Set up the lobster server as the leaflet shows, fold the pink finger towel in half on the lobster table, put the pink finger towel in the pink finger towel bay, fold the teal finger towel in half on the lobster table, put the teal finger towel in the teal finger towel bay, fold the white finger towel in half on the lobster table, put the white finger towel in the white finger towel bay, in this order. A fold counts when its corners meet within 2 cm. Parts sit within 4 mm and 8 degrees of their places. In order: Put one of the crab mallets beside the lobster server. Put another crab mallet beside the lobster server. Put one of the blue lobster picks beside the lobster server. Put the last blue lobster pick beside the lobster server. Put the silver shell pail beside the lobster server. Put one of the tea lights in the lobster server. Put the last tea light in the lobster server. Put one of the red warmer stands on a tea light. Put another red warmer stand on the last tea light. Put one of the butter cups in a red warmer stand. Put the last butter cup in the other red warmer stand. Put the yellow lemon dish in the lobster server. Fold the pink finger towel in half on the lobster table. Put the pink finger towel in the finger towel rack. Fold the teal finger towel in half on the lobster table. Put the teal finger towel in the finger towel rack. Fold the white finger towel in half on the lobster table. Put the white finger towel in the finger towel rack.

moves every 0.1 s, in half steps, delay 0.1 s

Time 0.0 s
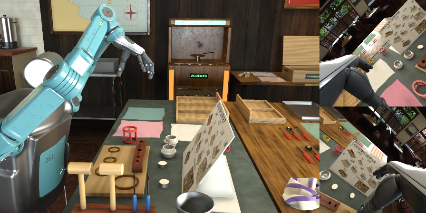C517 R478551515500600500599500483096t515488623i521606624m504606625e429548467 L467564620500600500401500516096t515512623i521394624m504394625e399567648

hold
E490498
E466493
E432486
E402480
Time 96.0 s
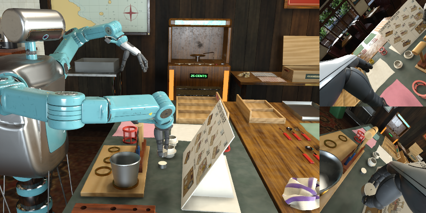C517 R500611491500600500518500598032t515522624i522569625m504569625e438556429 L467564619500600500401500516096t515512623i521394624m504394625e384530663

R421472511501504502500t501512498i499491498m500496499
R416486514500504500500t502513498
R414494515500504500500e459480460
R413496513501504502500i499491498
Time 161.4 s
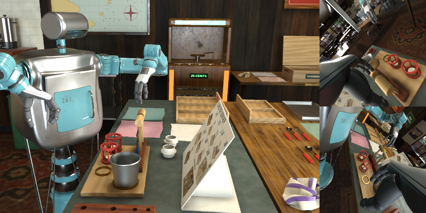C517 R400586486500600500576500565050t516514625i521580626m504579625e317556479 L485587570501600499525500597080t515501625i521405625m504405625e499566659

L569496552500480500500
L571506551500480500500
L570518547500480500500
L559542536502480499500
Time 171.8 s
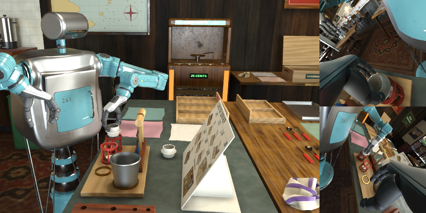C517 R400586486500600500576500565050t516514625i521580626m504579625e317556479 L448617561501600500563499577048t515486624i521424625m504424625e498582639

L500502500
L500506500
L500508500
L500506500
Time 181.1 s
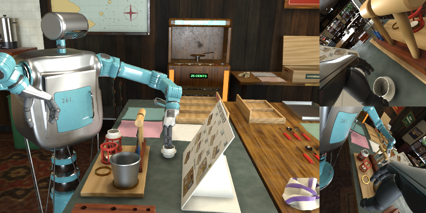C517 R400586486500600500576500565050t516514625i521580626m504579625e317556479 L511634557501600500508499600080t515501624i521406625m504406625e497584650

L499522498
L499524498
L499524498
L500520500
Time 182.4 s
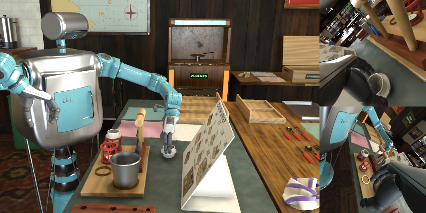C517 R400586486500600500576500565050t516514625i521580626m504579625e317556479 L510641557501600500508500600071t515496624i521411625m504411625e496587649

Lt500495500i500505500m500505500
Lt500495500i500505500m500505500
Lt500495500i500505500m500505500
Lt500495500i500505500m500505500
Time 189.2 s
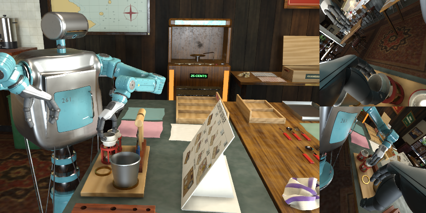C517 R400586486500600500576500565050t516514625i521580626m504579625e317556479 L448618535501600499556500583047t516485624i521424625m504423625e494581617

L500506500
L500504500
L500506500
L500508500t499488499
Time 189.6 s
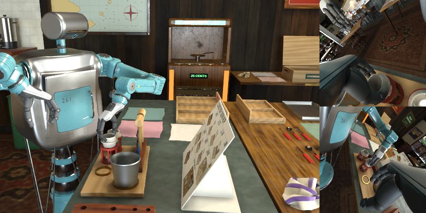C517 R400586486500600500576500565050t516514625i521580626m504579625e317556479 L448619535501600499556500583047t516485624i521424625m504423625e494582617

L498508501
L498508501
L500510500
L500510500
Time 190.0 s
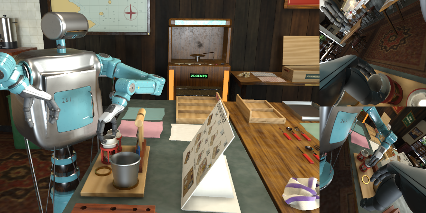C517 R400586486500600500576500565050t516514625i521580626m504579625e317556479 L448621535501600500556500583047t514486624i521424625m504423625e494583617

L500508500
L500508500
L502508499
L502506499
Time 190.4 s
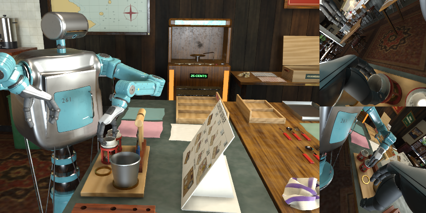C517 R400586486500600500576500565050t516514625i521580626m504579625e317556479 L448623535501600500556500583047t514486624i521424625m504423625e494584617

L500504500t502487498i499507499m501505499
L498504501
L498504501
L500504500
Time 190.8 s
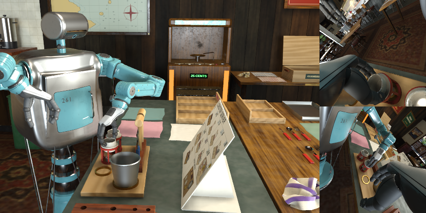C517 R400586486500600500576500565050t516514625i521580626m504579625e317556479 L448624535501600499556500583047t515485624i521424625m505423625e494585617

L500504500
L500500500
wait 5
Lt500488499
Lt500494500i500503500m500502500
Lt500501500i500499500m500499500
hold
Lt500501500i500498500m500498500
Lt500502500i500498500m500498500
Lt500503500i500497500m500497500
Lt500508500i500490500m500491500
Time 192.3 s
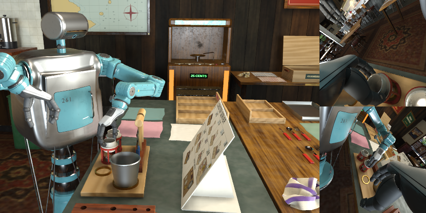C517 R400586486500600500576500565050t516514625i521580626m504579625e317556479 L448624535501600500556500583054t515489624i521421625m505420626e494585617

Lt500513500i500486500m500486500
Lt500510500i500488500
Li500493500
Lm499498500
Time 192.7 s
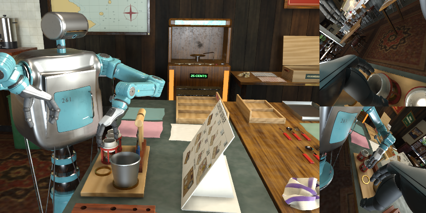C517 R400586486500600500576500565050t516514625i521580626m504579625e317556479 L448624535501600499556500583080t515501624i521406626m505406626e494585617

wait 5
L500498500
L500496500
L500492500
L500488500
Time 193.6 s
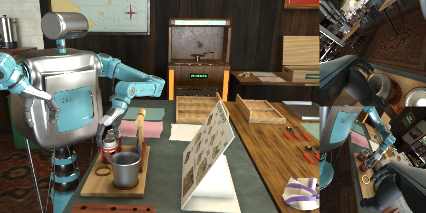C517 R400586486500600500576500565050t516514625i521580626m504579625e317556479 L448624535501600500556500583080t515501624i521406626m504406626e494584617

L500482500
L500478500
L500474500
L502468499
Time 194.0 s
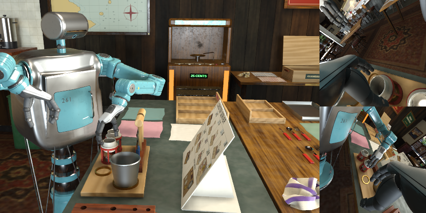C517 R400586486500600500576500565050t516514625i521580626m504579625e317556479 L448619535502600499556500583080t515501624i521406626m504406626e494582617

L500474500
L500488500
hold
hold
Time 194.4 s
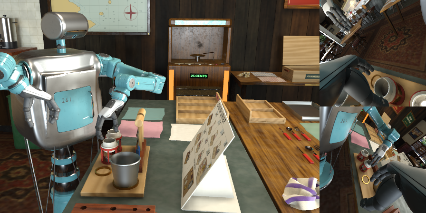C517 R400586486500600500576500565050t516514625i521580626m504579625e317556479 L448615535501600499556500583080t515501624i521406626m504406626e494580616

L508462504500498500500
L518426509500494500500
L533418520500488500500
L547428530501482502500
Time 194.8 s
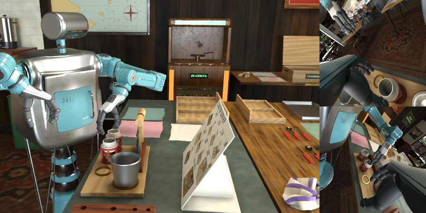C517 R400586486500600500576500565050t516514625i521580626m504579625e317556479 L450605536502600499554500584080t515501624i521406626m504406626e496574618

L558434537501478502500
L560438538501476502500
L561448542500474500500
L565458545500474500500e511470562
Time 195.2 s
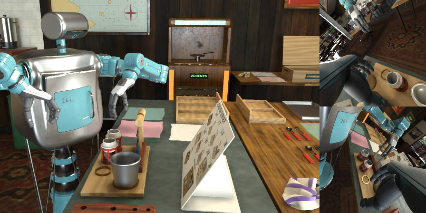C517 R400586486500600500576500565050t516514625i521580626m504579625e317556479 L462592544500600499539500592080t515501624i521406626m504406626e500568629

L567474553501472497500
L571488556501470496500
L571496558501468496500
L573498557501468497500
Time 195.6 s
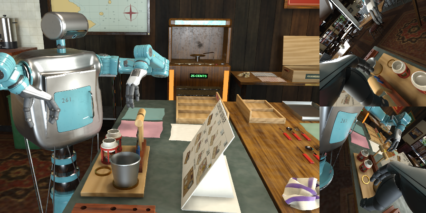C517 R400586486500600500576500565050t516514625i521580626m504579625e317556479 L477587555503600499518500598080t515501624i521406626m504406626e501565645

L571500556501468496500
L571502556502470495500
L572502555502470495500
L572500555501468496500
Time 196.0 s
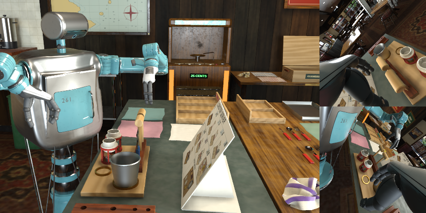C517 R400586486500600500576500565050t516514625i521580626m504579625e317556479 L493587567505600501496499600080t515501624i521406626m504406626e499564659

L573498557501468496500
L571498558501470496500
L573500557501470496500
L573504557501468496500
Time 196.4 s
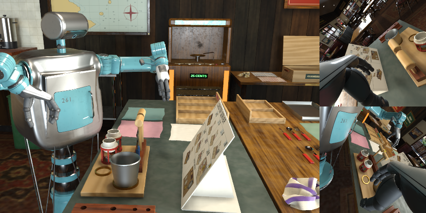C517 R400586486500600500576500565050t516514625i521580626m504579625e317556479 L508587579508600502473500596080t515501624i521406626m504406626e495564670

L574510554502468495500e482492540
L577516549502470495500
L577524543504472494500
L577534538505474496500
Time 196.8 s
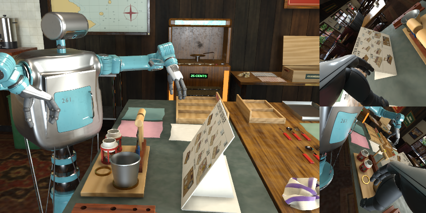C517 R400586486500600500576500565050t516514625i521580626m504579625e317556479 L525589590510599506452500587080t515501624i521406626m504406626e492563676

L577536537505474496500
L577536537504474494500
L576536535504474494500
L576536535504474494500
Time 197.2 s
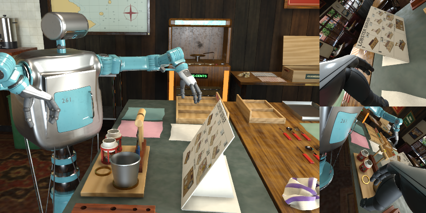C517 R400586486500600500576500565050t516514625i521580626m504579625e317556479 L541597599511599511436499577080t515501624i521406626m504406626e492565676

L576536535504474494500
L577538537504474494500
L577538537505474496500
L578536536502474495500
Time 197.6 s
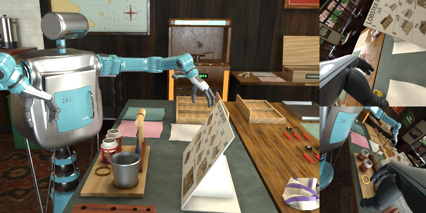C517 R400586486500600500576500565050t516514625i521580626m504579625e317556479 L557605607511598516422498563080t515501624i521406626m504406626e494568673

L577536537504474494500
L577538537504474494500e512504468
L574540535504474494500e514506461
L573544532502476495500
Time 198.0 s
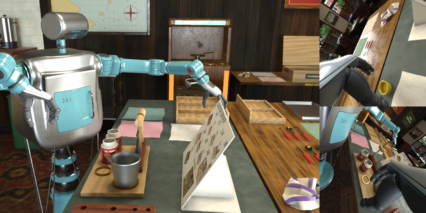C517 R400586486500600500576500565050t516514625i521580626m504579625e317556479 L574613615510597521411499546080t515501624i521406626m504406626e496569666

L562558525503480497500
L549566519503484497500
L534562511501490497500
L521552505499494498500
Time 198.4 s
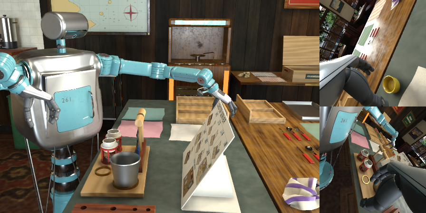C517 R400587486500600500576501565050t516514625i521580626m504579625e317556479 L586625620508597525406500533080t515501624i521406626m504406626e499574656

L513540502
L509530501499498498500
L506522500
L504518501
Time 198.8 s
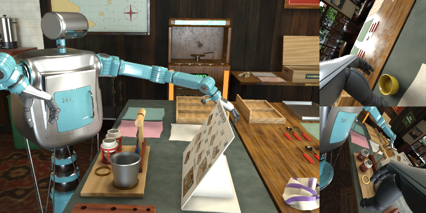C517 R400586486500600500576500565050t516514625i521580626m504579625e317556479 L589633621508597524405500531080t515501624i521406626m504406626e499577652

L504512501
L504508501500498500500
L502504499
hold
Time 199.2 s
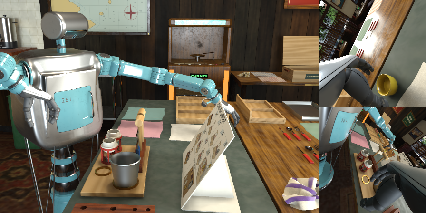C517 R400586486500600500576500565050t516514625i521580626m504579625e317556479 L589635621508597524405500530080t515501624i521406626m504406626e499578650

hold
hold
L500506500
L499514498
L499520498
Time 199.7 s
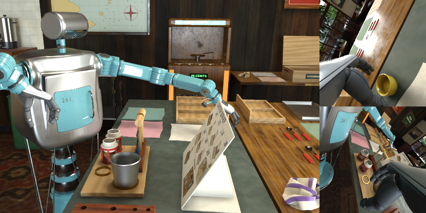C517 R400586486500600500576500565050t516514625i521580626m504579625e317556479 L589636621508597524405500530080t515501624i521406626m504406626e499578649

L501526497
L501528497
L499528498
L500522500
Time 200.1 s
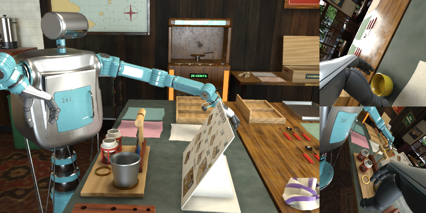C517 R400586486500600500576500565050t516514625i521580626m504579625e317556479 L589642621508597524405500530080t515501624i521406626m504406626e498581647

L500516500
L502508499
hold
L500500500
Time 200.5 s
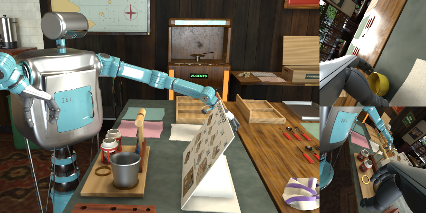C517 R400586486500600500576500565050t516514625i521580626m504579625e317556479 L590645621508597524405500530080t515501624i521406626m504406626e498582645

hold
hold
Lt500495500i500504500m500504500
hold
Lt500495500i500504500m500505500
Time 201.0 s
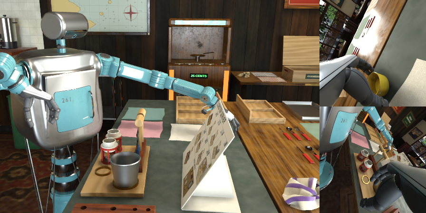C517 R400586486500600500576500565050t516514625i521580626m504579625e317556479 L590645621508597524405500530076t515499624i521408626m504408626e498582645

Lt500495500i500504500m500505500
Lt500495500i500504500m500505500
Lt500495500i500504500m500505500
Lt500495500i500504500m500505500
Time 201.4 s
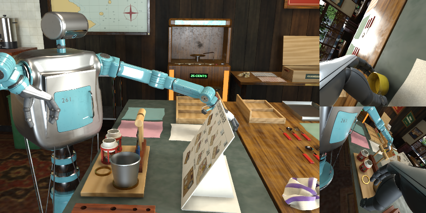C517 R400586486500600500576500565050t516514625i521580626m504579625e317556479 L590645621508597524405500530064t515493624i521413626m504414626e498582645

Lt500495500i500504500m500505500
Lt500495500i500505500m500505500
Lt500496500i500505500m500506500
Lt500501500i500505500m500501500
